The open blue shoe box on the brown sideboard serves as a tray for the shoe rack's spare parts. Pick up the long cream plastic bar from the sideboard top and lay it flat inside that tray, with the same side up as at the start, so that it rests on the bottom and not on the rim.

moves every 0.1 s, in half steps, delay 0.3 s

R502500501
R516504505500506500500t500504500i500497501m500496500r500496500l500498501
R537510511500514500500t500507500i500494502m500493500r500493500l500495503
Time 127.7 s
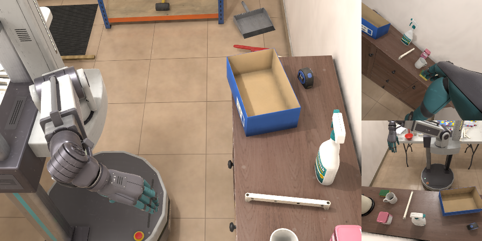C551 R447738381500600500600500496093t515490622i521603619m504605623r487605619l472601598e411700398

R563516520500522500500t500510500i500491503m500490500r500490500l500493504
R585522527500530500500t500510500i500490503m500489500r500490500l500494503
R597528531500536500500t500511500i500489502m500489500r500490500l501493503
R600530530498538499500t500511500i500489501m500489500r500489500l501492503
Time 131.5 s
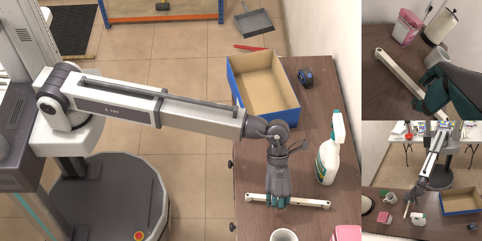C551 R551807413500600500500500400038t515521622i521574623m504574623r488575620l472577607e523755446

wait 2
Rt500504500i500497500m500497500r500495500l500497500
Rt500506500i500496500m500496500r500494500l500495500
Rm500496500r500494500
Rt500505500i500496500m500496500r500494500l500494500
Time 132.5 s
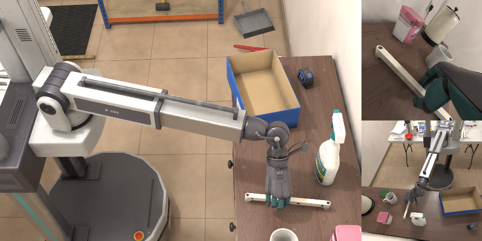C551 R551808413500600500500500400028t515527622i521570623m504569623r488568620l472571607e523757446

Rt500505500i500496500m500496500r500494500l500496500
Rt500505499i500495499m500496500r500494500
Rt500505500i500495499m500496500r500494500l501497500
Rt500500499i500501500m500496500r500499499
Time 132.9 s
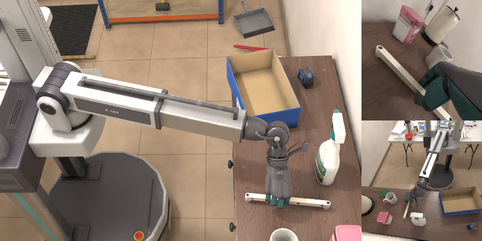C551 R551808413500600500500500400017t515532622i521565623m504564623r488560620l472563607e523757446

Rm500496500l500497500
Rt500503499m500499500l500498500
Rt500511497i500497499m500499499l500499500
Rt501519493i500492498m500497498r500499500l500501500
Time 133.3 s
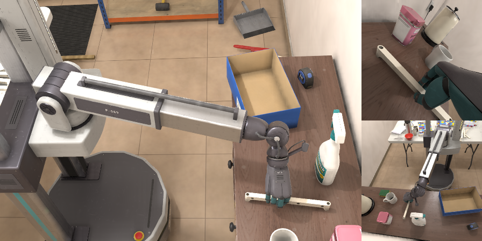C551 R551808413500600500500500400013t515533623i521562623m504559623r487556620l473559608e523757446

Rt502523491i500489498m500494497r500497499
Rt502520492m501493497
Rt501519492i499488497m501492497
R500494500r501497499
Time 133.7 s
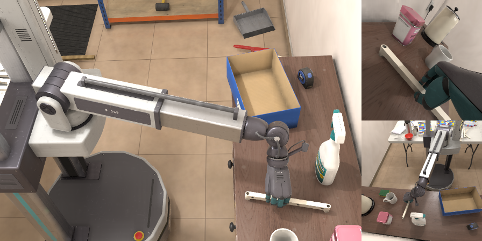C551 R551808413500600500500500400011t516536622i521563623m504560623r487557619l472558608e523757446

R500484500500496500500
R496466502500488500500
R491446506499482502500
R480426513496476502500
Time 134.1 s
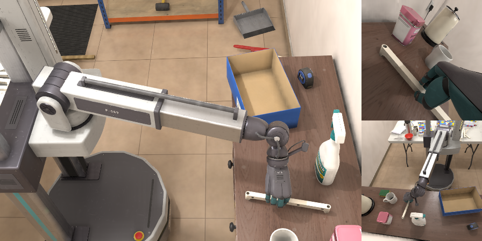C551 R551808413500600500500500400010t516536622i521563623m504559623r487556619l472559608e523757446

R472412521495470504500
R464406531498466503500
R465408539499464502500
R471416546499462502500
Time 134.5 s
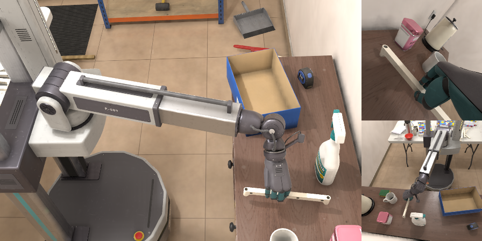C551 R549797414499600498512499401010t516536622i521563623m504559623r488556619l472559608e518748448

R479428547500460500500
R491442551502460497500
R500452553502462497500
R507460560504462498500t500518492
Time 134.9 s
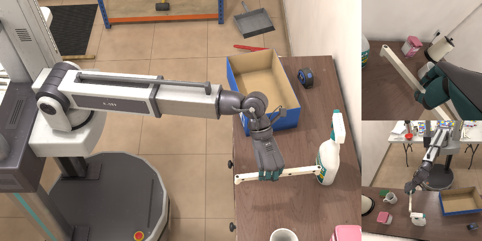C551 R542778421498600496538497407010t516536622i521563623m504559623r488556619l472559608e504732453

R512466567504462501500
R516478575503462502500
R520488583502462504500
R519498587502460504500
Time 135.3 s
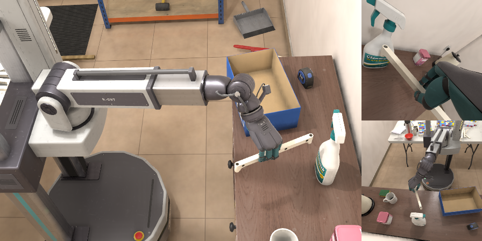C551 R541767433501600497562497422010t516536622i521563623m504559623r488556619l472559608e496723459

R518504586503460502500
R514508581503462500500
R512512577503462500500
R510516580503460500500
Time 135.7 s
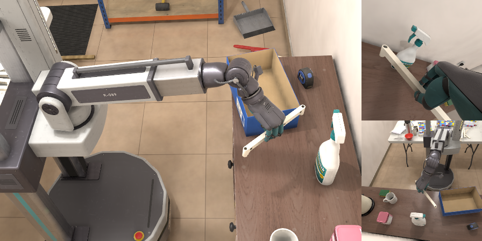C551 R544764450499600498582499442010t516536622i521563623m504559623r488556619l472559608e495720468

R509518582504460498500
R508518586504462498500t499518493m500492496
R507518590503462500500
R505520596502460501500
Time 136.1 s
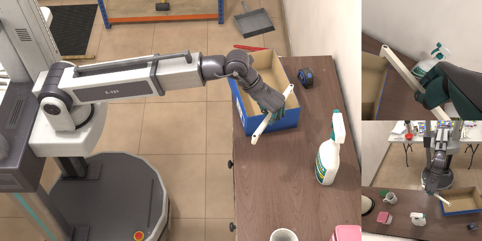C551 R546765465499600498593500464010t516536622i521563623m504559623r488556619l472559608e495722476

R504520598503460502500
R505520599503462502500
R506518598502462501500
R504516591503464500500
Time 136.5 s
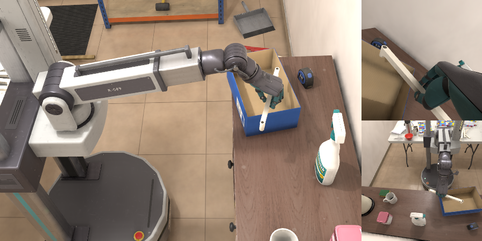C551 R547769487500600499600500496010t516536622i520562623m504559622r488555619l472559608e494725485

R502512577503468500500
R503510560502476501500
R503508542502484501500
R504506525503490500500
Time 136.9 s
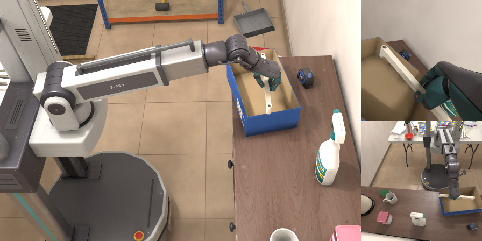C551 R547773507500600499597500523010t516536622i520562623m504559622r488555619l472559608e497727495

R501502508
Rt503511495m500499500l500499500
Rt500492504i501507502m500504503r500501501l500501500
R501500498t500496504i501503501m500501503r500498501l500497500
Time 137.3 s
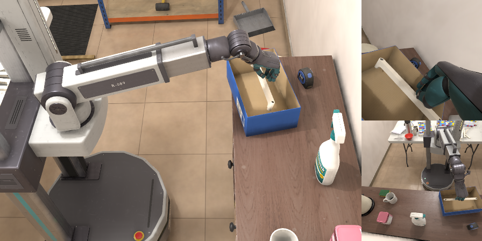C551 R548774517500600499593500536000t515542620i520558622m504556621r488555619l472559608e499729500

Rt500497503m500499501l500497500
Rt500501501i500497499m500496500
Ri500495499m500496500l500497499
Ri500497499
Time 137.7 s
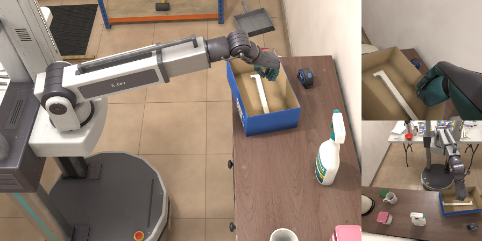C551 R548774518500600500593500537000t515543621i521560622m504556623r488554619l472558608e499729500

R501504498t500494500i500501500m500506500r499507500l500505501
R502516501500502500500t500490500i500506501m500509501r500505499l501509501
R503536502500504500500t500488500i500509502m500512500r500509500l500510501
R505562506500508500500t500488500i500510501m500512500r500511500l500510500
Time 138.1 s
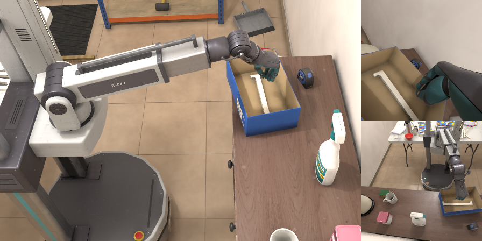C551 R548774518500600500593500537000t515543622i521556621m504552623r488552619l472554607e499729500

R506584509500510500500t500488500i500511500m500511499r500514500l500512500
R506594509500512500500t500490500i500509500m500510500r500510500l500511499
R506596509500512500500i500506500m500506500r500508500
R504594508500510500500i500503499
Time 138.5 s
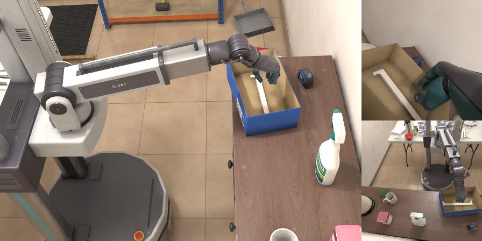C551 R548782519500600500594500534018t515531622i521565623m504565623r488562619l472565608e499735502

R502582504498506499500
R502556501498504499500
R501532498
R501514498
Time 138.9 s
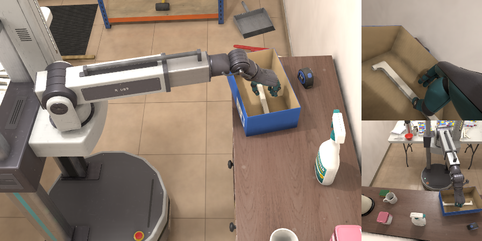C551 R549802521499600500597500526037t515522622i521573623m504574623r488574619l472576608e499752505

hold
hold
hold
hold
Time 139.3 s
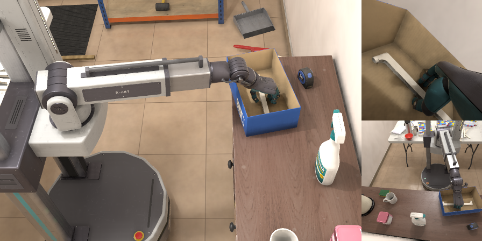C551 R549810521500600499597500524038t515522622i521574623m504574623r488574619l472576608e499759506

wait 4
R502502497
R502506497
R501508498
R498508499
R498506499
R501500498
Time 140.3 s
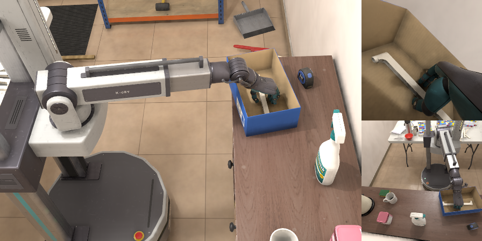C551 R550811521500600499597500524038t515522622i521574623m504574623r488574619l472576608e499759506

hold
Rt501499500
hold
hold
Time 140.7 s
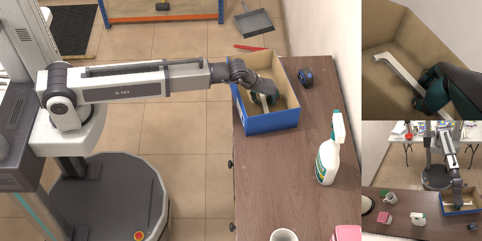C551 R549811521500600499597500524037t515522622i521574623m504574623r488574619l472576608e499760506

hold
Rt500501500m500498500r500499500l500498500
Rt500505500i500496500m500494500r500495500l500495500
Rl500494500
Rt500505500m500494500r500495500l500493500
Rt500504500i500497500m500494500r500495500l500493500
Rt500504500i500497500m500494500r500495500l501494500
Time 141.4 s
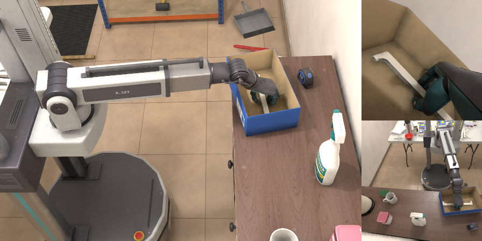C551 R549811521500600499597500524033t515524622i521572623m504571623r488571619l472572608e499760506

Rt500504500i500497500m500494500r500495500l501495500
Rt500504500i500497500m500494500r500495500l500496500
Rt500505500i500497500m500494500r500495500l500496500
Rt500505500i500497500m500494500r500495500l500496500
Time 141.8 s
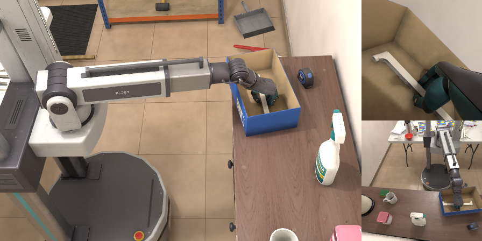C551 R549811521500600499597500524022t515528622i521568623m504563623r488565619l472564608e499760506

Rt499500500i500496500m500499500r500495500l500496500
R501500498m500500499r500495500l500496500
Ri500496499r500495500l500495499
Rt500501499i500496499r500495500
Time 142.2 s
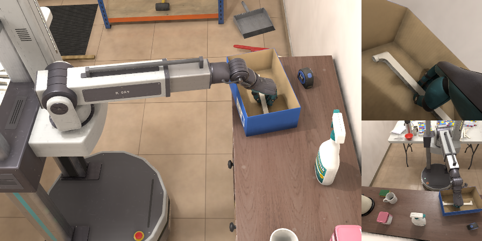C551 R549811521500600499597500524016t516531623i521565623m504559624r488559619l472559608e499759506

Rt500504499i500501500m500498499r500499500l500501500
Rt501513497i500498500m500497499r500501500
Rt502521493i499494499m500495498
Rt502523491i499488497m501493497r500499499
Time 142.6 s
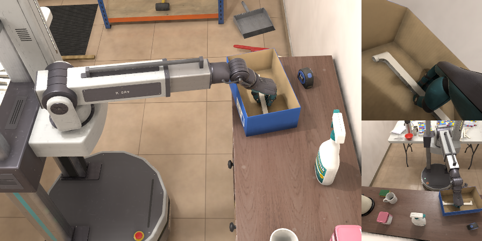C551 R550811521500600499597500524016t515529623i521561622m504559623r487554620l472554607e499759506

Rm501492497r501497498
Rt501521492i500487497m501491497r501494498
Rr501496498
R501490498502504501500
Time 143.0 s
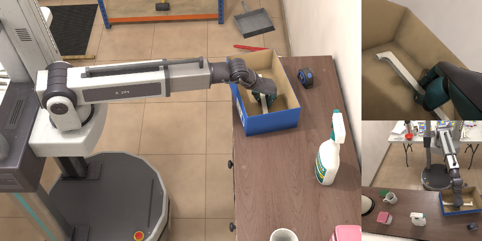C551 R549811521500600499597500524013t516533622i521563623m504559623r487556620l472556607e499759506

R500476500502510501500
R498452503500520500500
R497426508500530500500t501523491i499489497r500498499
R496410515499536502500
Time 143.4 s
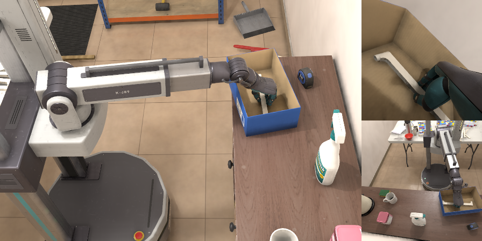C551 R549810521500600500597500522013t516532622i522561622m505558623r488555619l472557607e499759506

R498406519499538502500
R497414520499538502500
R497432520500540500500
R498454519500540500500
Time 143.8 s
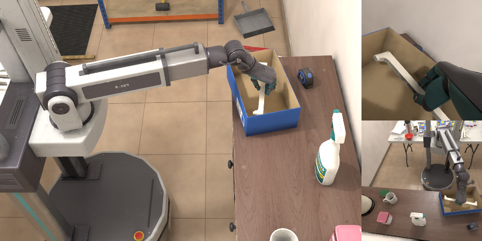C551 R548794524499600500600501500013t516532622i521561622m505558623r488555619l472557607e497747512

R498476516500538497500
R495490514498538499500
R492496511500540500500
R492498511502540501500
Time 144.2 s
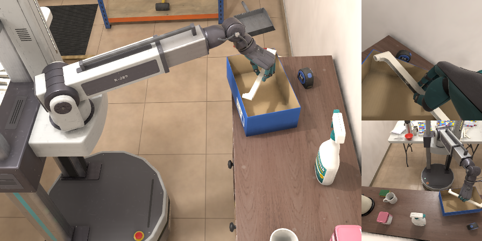C551 R548782528499600500596501472013t516532622i521561622m505558623r488555619l472557607e496735522

R493498510500538500500t500523491m500492496r500499500
R496498509499538502500
R495498506499538502500
R497496508497538500500
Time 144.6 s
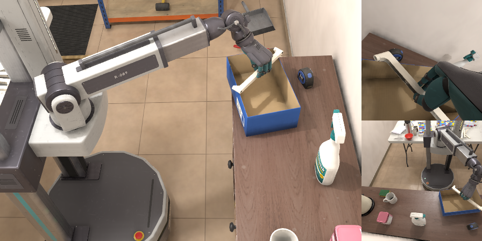C551 R546781531500600501584500446013t516532622i521561622m505558623r488555619l472557607e497734531

R497494508498540499500
R500496507500540500500i499490497r500497499
R501500506500538500500
R500506503500534500500
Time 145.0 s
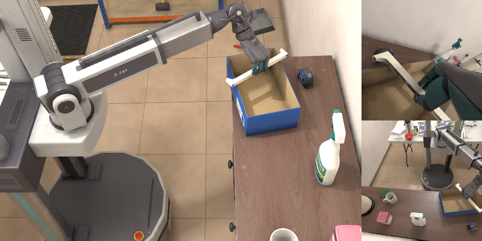C551 R545780532500600500566500425013t515532622i521561622m504558623r488556619l472557607e500734539

R502514501500526503500
R503516500500516503500
hold
hold
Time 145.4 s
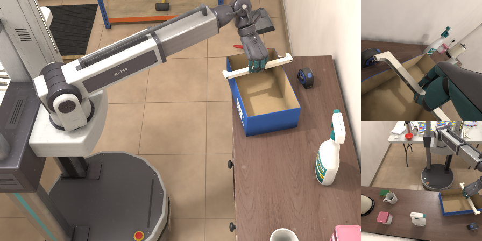C551 R544781534501600500543499410012t515532622i520561622m504558623r487555619l472557607e505734546

hold
R500500497
R500504497
R501506498
R501508498
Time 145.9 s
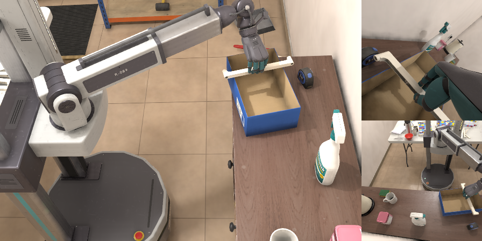C551 R544782534500600500539500408012t515532622i520561622m504558623r487555619l472557607e508735547

R501506498
R501500498
hold
hold
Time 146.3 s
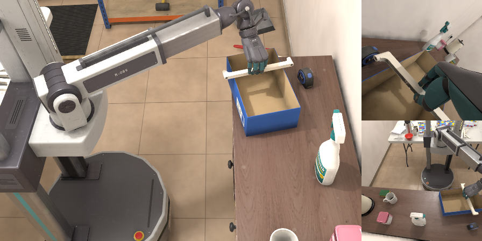C551 R544783534500600500539500408012t515532622i520561622m504558623r487555619l472557607e508736547

Rt499522491m500491496
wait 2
Rt500519493i500491498m501493497
Rt500508498i500496500m501497499r500499500
Rt500499500i500501500m500501500r500501500
Rl500501500
Ri500501500m500501500r500501500l500502500
Rt500500499i500501500m500501500r500501500
Rt500498499i500502500m500502499r500503500l500503500
Rt500495499i500506500m500507499r500508500l499508500
Rt500493500i500509500m500511500r500514500l499512501
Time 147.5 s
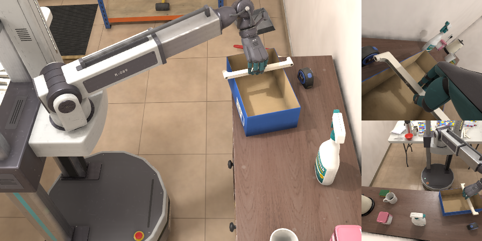C551 R544783534500600500539500408016t515530623i520563623m503559623r487556619l472557607e508736547

Rt500492500i500511500m500512500r501511500l499514500
Rt500495500i501506500r500510500l501510500
Rt500498500m501504500r500506500l501506499
hold
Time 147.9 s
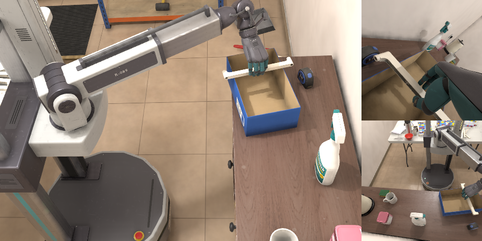C551 R544783534500600500539500408030t515524622i520570623m503568623r487567619l471568608e508736547

hold
R501498498
R501490496509502502500
R502478494518502503500
R503472490526502505500
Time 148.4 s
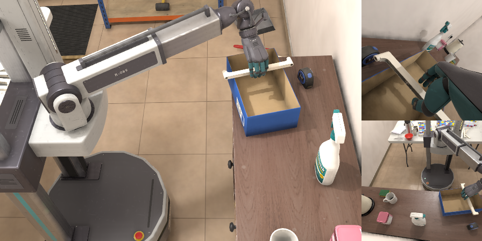C551 R544783534500600500539500408038t515521622i521574623m504574623r487575619l472576607e508736547

R504474485532502507500
R503478482537502508500
R503482482538500509500
R503486482537500508500
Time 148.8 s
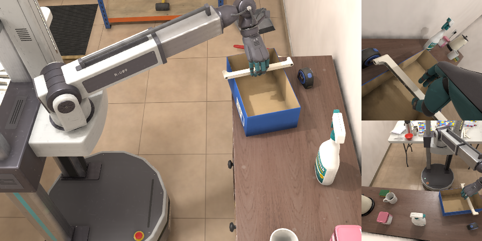C551 R545780534498599511538511408038t515521622i521574623m504574623r487575619l472576607e509731542

R505492484537502508500
R505494484540502507500
R505496484540502507500
R502498484537502508500
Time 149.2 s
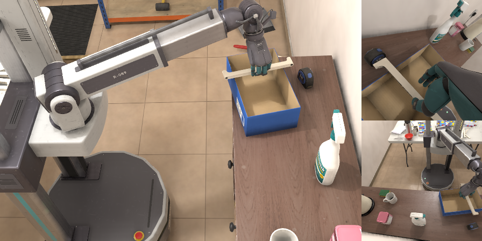C551 R545776531492593536536537414038t515521622i521574623m504574623r487575619l472576607e512724528

R502502484537502508500
R504504485538502506500
R504506485538502506500
R504508485537500508500
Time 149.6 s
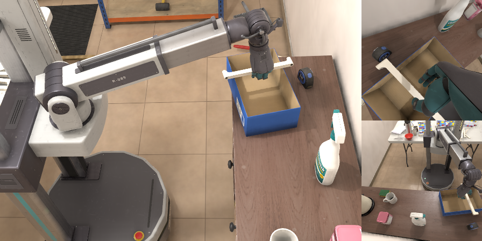C551 R545775530489581558532558425038t515521622i521574623m504574623r487575619l472576607e515724513

R504512485538500509500
R502514487538502509500
R502516487537502508500
R502518487538502506500
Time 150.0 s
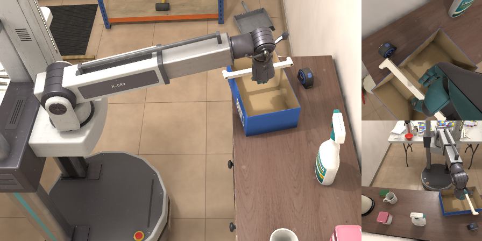C551 R546775528485559579528579446038t515521622i521574623m504574623r487575619l472576607e517728499

R502522487538502506500
R502528487537502508500
R502534487537502508500
R502536491531502506500
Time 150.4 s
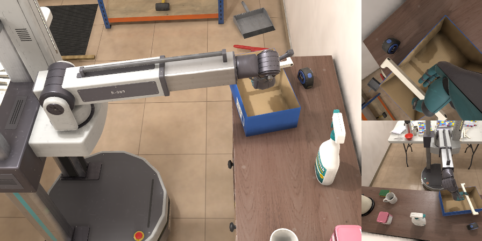C551 R546777526483535592522593469038t515521622i521574623m504574623r487575619l472576607e520737487

R502530491522502504500
R501518496513500502500
R501508496
hold
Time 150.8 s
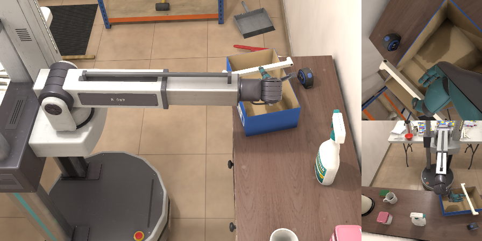C551 R547783524483509598517598494038t515521622i521574623m504574623r487575619l472576607e521752477

hold
R499500512500498500500
R498500523500496500500
R495500534
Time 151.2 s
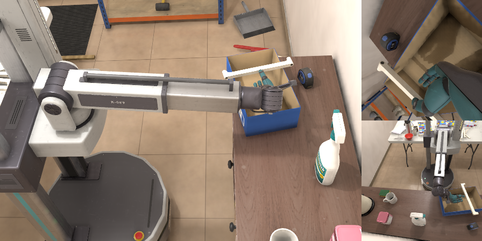C551 R547785524483503599516599500038t515521622i521574623m504574623r487575619l472576607e522756475

R494500538498496499500
R496500532
R498500519
R498500509
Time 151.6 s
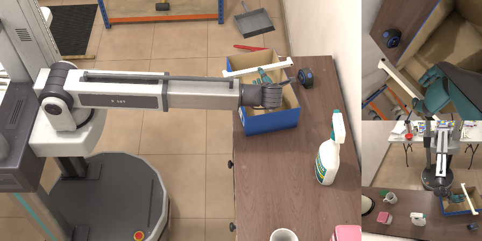C551 R546785528481503598516599500038t515521622i521574623m504574623r487575619l472576607e522756479

hold
hold
hold
Rt500505500i500497500m500497500r500497500l500496500
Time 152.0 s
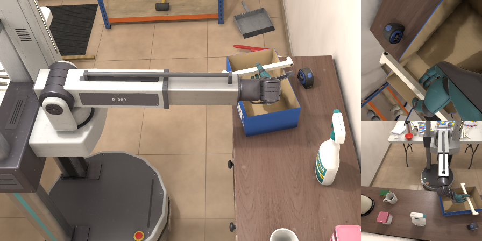C551 R545785533480504598516599499038t515521622i521574623m504574623r487575619l472576607e522756483

Rt500506500i500495500m500495500r500495500l500494500
Ri500495500r500495500
Rt500504500i500495500m500495500r500495500l500494500
Rt500504500i500495500m500495500r500495500l500494500
Rt500504500i500495500m500495500r500495500l501494500
Rt500504500i500495499m500495500r500495500l501495500
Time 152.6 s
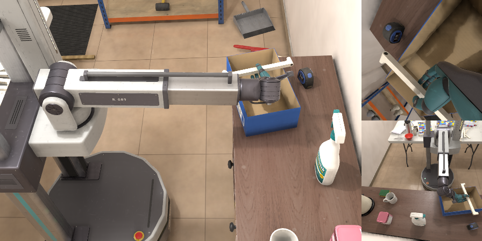C551 R545785533480504598516599499029t515526622i521570623m504570623r487570619l472571608e521756483

Rt500504500i500494499m500495500r500495500l500496500
Rt500504500m500495500r500495500l500497500
Rt500504500i500498500m500495500r500495500l500497500
Rt500499500i500503501m500495500r500495500l500497500
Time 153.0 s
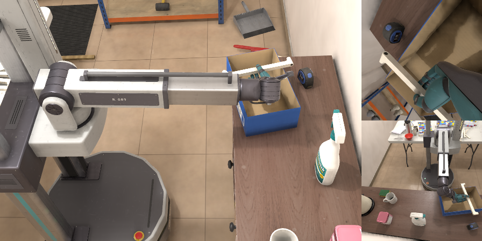C551 R545785533480504598516599499018t515530622i521564623m504564623r487564619l473564608e521756483

Rm500497500r500495500l500497500
Rt500509497i499497500m500498499r500498500
Rt502519493i499492498m500498498
Rt502523491i499489497m500496497
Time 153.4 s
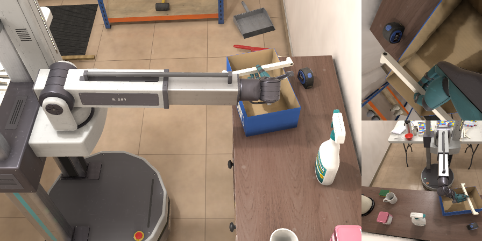C551 R545785533480504598516599499013t515532622i521562623m504559623r487559619l472560608e521756483

Rt502520492m500493496r501496498
Ri500489498m500492497r501494498l500499500
R501494498497498500500r501495498
R501484498491490496500
